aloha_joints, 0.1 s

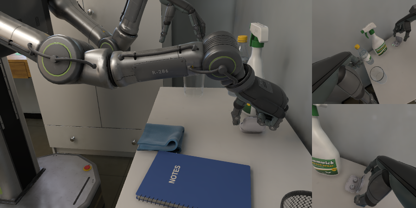R joints 60 22 37 41 -61 2, 920 -267 51, 0 38 -93, 100 1 0, 52, tips 18 8 148, 18 104 149, 8 52 89, -11 48 78, -26 46 71. L joints 55 -10 100 -14 -116 12, 708 44 207, 0 0 -100, -100 0 0, 114, tips 18 13 147, 25 -124 148, 5 -124 149, -15 -125 145, -33 -123 122. Torso joints 648. Camera 757 -850 364, -15 89 -42, 99 15 -4
[0.963, -0.170, 1.746, -0.238, -2.023, 0.212, 1.00, 0.018, 0.013, 0.147, 0.025, -0.124, 0.148, 0.005, -0.124, 0.149, -0.015, -0.125, 0.145, -0.033, -0.123, 0.122, 1.053, 0.377, 0.653, 0.709, -1.070, 0.035, 0.46, 0.018, 0.008, 0.148, 0.018, 0.104, 0.149, 0.008, 0.052, 0.089, -0.011, 0.048, 0.078, -0.026, 0.046, 0.071, 0.648]

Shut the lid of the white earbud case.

[0.963, -0.170, 1.746, -0.239, -2.023, 0.212, 1.00, 0.018, 0.013, 0.147, 0.025, -0.124, 0.148, 0.005, -0.124, 0.149, -0.015, -0.125, 0.145, -0.033, -0.123, 0.122, 1.054, 0.377, 0.653, 0.709, -1.070, 0.035, 0.36, 0.018, 0.017, 0.148, 0.018, 0.096, 0.149, 0.008, 0.052, 0.089, -0.012, 0.048, 0.079, -0.025, 0.047, 0.071, 0.648]
